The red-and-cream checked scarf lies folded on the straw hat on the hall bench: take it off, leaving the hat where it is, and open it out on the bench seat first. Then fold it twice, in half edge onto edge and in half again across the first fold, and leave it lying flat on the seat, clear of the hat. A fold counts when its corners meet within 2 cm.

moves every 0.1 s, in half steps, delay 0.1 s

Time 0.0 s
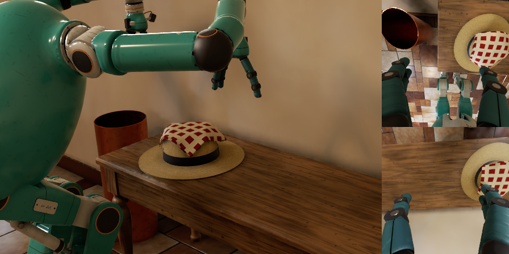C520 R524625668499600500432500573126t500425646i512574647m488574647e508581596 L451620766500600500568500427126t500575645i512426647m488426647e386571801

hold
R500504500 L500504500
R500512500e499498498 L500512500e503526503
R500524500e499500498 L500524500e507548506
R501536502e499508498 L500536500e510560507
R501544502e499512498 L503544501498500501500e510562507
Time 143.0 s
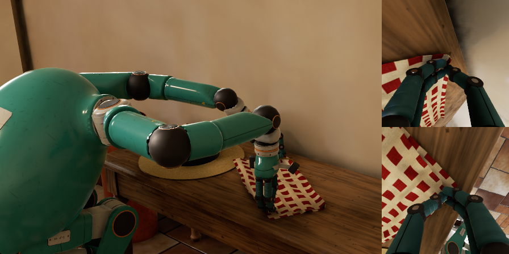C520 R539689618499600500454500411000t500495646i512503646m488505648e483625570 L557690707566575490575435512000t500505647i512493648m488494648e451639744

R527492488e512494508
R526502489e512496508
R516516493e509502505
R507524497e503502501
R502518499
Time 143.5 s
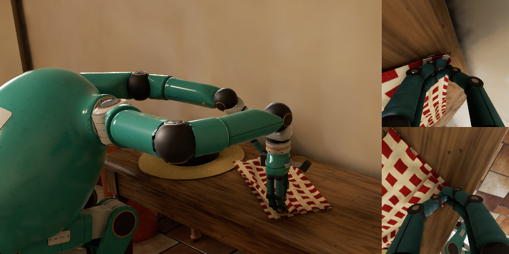C520 R544689616499600500454499411000t500495646i512503646m488505648e485624572 L557690707566575490575435512000t500505647i512493648m488494648e451639744

hold
hold
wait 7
L500498500t500495497i500504498m500505497
L500496500t500505499i500495499m500495499
L500494500t500516499i500487499m500486499
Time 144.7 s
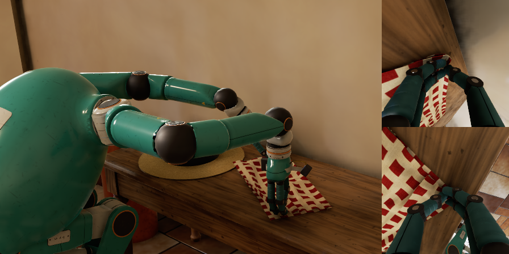C520 R545691616499600500454500411000t500495646i512503646m488505648e485624572 L557690707566575490575435512000t500505647i512493648m488494648e451639744

L500494500t500518499i500485499m500483499
L500496500i500488500
L500496500
hold
L500498500m500499500
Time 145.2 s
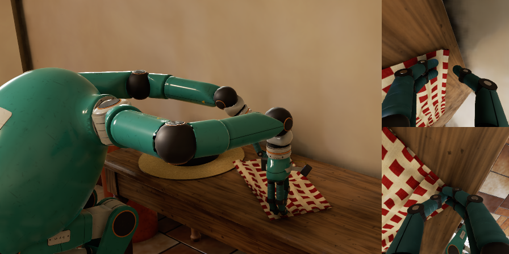C520 R545691616499600500454500411000t500495646i512503646m488505648e485624572 L557688707566575490575435512028t500523645i512478647m488478647e451639744

hold
L500498500
hold
hold
hold
L496474500
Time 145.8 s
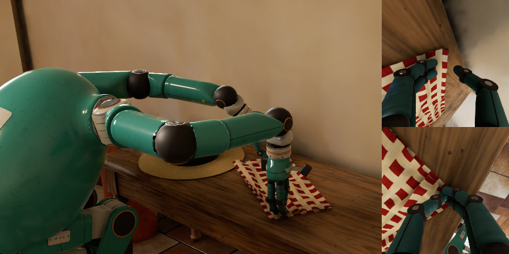C520 R545691616499600500454500411000t500495646i512503646m488505648e485624572 L557688707566575490575435512029t500524645i512478647m488477647e451638744

L489450500501500502500t500497500i500502500m500503500
L477450502500498511500t500497499i500503499m500503499
L465468500500494520500t500498500i500502500m500503500
L456478500499494522500t500497499i500503499m500503499
L452486500500494524500t500500501i500500501m500501500
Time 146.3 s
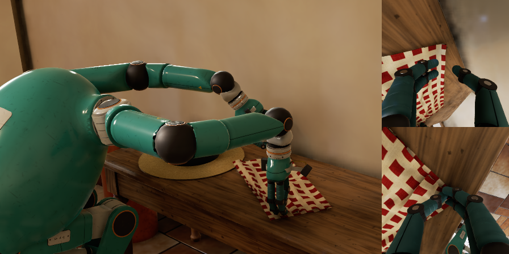C520 R545691616499600500454500411000t500495646i512503646m488505648e485624572 L551678707559580492580442514024t500521645i512480646m488480646e451632747

L452496500501494526500t500497500i500502500m500502500
L452502500501492528500t500501501i500499501m500499501
L450506500500492529500
L449508499500492529500i500499500m500499500
L452512500500492529500
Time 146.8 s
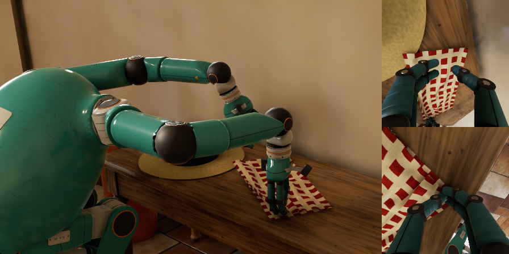C520 R545691616499600500454500411000t500495646i512503646m488505648e485624572 L536678707538592495591463520023t500521646i512480647m488480647e451627748

L456510500501494526500
L471506500501496517500
hold
hold
hold
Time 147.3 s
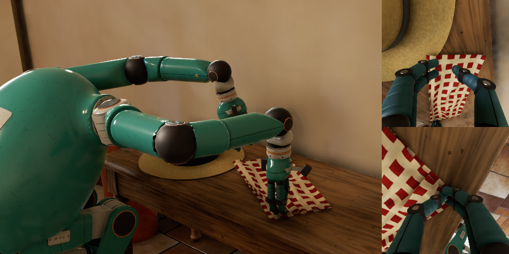C520 R545691616499600500454500411000t500495646i512503646m488505648e485624572 L529680707524597496595477523024t500521646i512480647m488480646e451627746

L501506488492492506500t500497500i500502500m500501500
L502510479483484512500t500494498i500504499m500504499
L502512475478482514500t500498500i500502500m500501500
L502512475479482512500m500501500
L502512475479480512500
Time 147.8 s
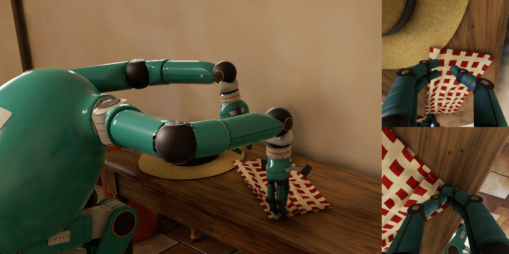C520 R545691616499600500454500411000t500495646i512503646m488505648e485624572 L529682701516597485592490537019t500518645i512482646m488482646e451630740

L502512475480480513500t500501500
L500512476480482513500
L502512475479482512500
L502512475479480512500
L502510475482482513500
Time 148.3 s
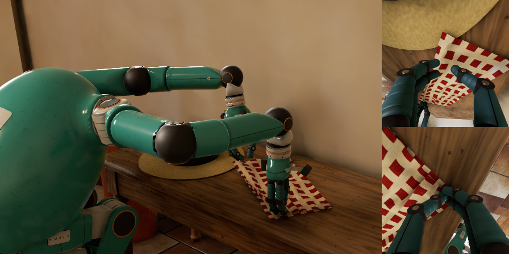C520 R545691616499600500454500411000t500495646i512503646m488505648e485624572 L529685695510595470585508552020t500519645i512482647m488482646e452632733

L501506487488490508500
L499502494496496502500
hold
R500500500 L500500500
hold
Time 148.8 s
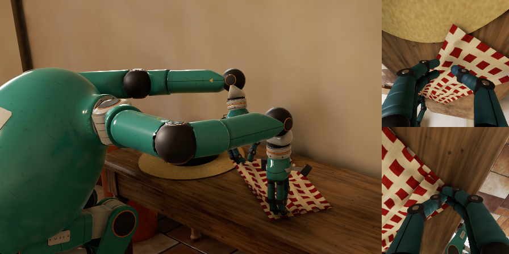C520 R545691616499600500454500411000t500495646i512503646m488505648e485624572 L529686692508593464581516557020t500519645i512482647m488482646e451633727

hold
hold
L503510501
L505520502
L502516499
hold
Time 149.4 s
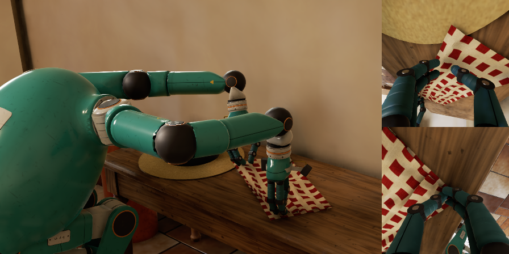C520 R545691616499600500454500411000t500495646i512503646m488505648e485624572 L530688692508593464581515557020t500519645i512482647m488482646e451634724

L501500502
hold
hold
hold
hold
L500502500e500500509
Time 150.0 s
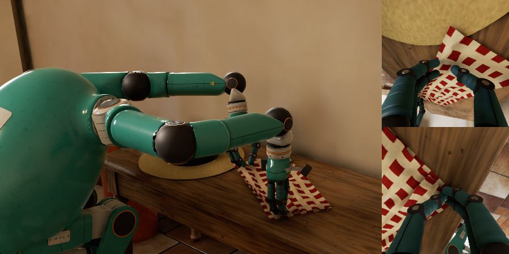C520 R545691616499600500454500411000t500495646i512503646m488505648e485624572 L530689693508593464581515557020t500519645i512482647m488482646e451634723

L500506500e499502513
L500508500500500500500e499504507
L501506497e497504499
L500506500e498502490
L501506502e500500485
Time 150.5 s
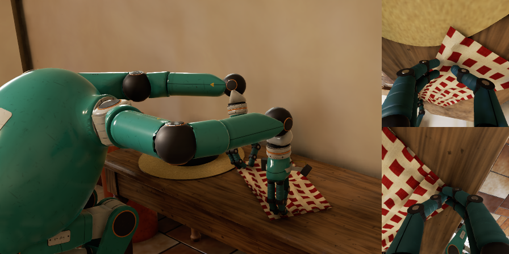C520 R545691616499600500454500411000t500495646i512503646m488505648e485625572 L530691692508593464581515557020t500519645i512482647m488482646e451634725

L500506500
L502506499
L500508500
L500508500
L500500500
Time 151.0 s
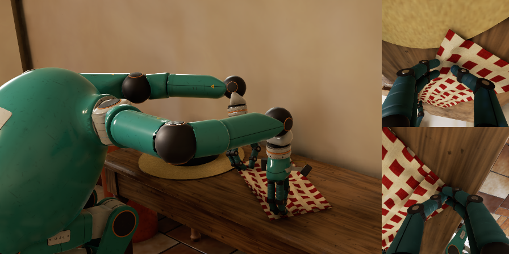C520 R545691616499600500454500411000t500495646i512503646m488505648e485624572 L530692692508593464581515557019t500519645i512482647m488482646e451635723

hold
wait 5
Lt500501501
L500502500e500498515
Le500498515
hold
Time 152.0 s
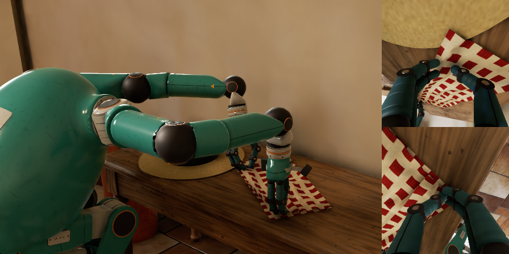C520 R545691616499600500454500411000t500495646i512503646m488505648e485625572 L530692693508593464581515557019t500518645i512482647m488482646e451635725

hold
hold
Lt500495500i500505500m500504500
hold
Lt500495500i500505500m500504500
Lt500495500i500505500m500504500
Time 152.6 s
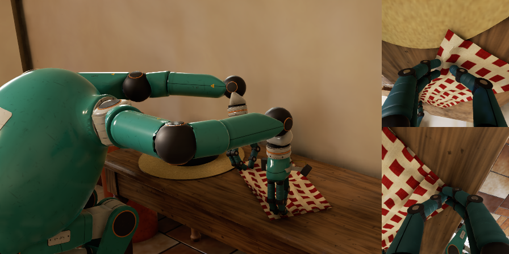C520 R545691616499600500454500411000t500495646i512503646m488505648e485625572 L530692693508593464581515557012t500515646i512485647m488485646e451635725

Lt500495500i500505500m500504500
Lt500495500i500506500m500504500
Lt500495500i500506500m500504500
Lt500495500i500506500m500505500
Lt500495500i500507499
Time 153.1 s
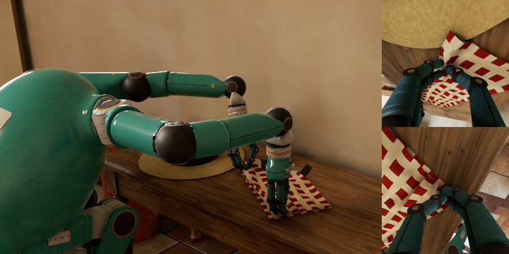C520 R545691616499600500454500411000t500495646i512503646m488505648e485625572 L529692692508593464581515557002t500509646i512490647m488490646e451635725

Lt500494500i500507499m500505500
Li500502499m500505500
Lm500505500
Lt500497499m500506500
Lt500494497i500506498m500503498
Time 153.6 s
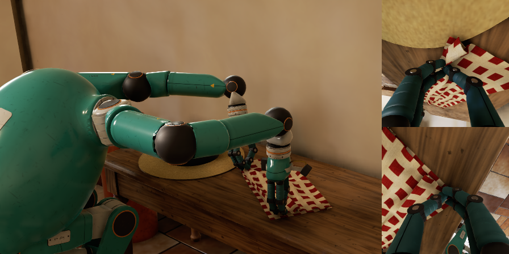C520 R545691616499600500454500411000t500495646i512503646m488505648e485625572 L530692692508593464581515557000t500504647i512492648m488495647e451635725

Lt500490495i500509497m500505497
Lt500486493i500512495m500507495
hold
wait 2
R503490501501500493500 L505494502500500496500
R504480500502500486500 L507484501501500493500
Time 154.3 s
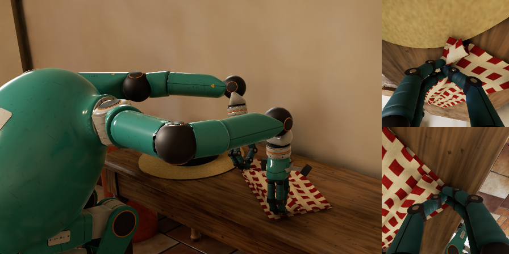C520 R545691616499600500454500411000t500495646i512503646m488505648e485625572 L530692692508593464581515557000t500502646i512492647m488498646e451635725

R505474502503500483500 L506478504502500490500
R505474502504500485500 L507474501501500488500
R511472504503500483500 L512472503502500484500
R515470504503500481500 L514472502504500481500
R518468505504500479500 L517470503504500479500
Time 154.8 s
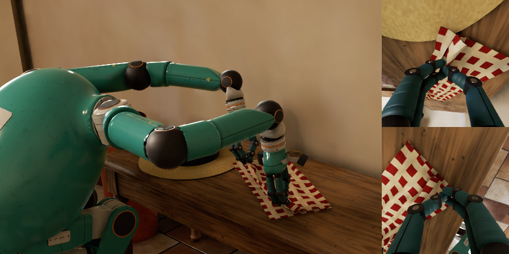C520 R547685616514599503455509411000t500495646i512503646m488505648e480626569 L532686693517592465582506557000t500502646i512492647m488498645e452628737

R518468505504500481500 L517470503504500479500
R511480504501500488500 L510482502502500486500
hold
hold
hold
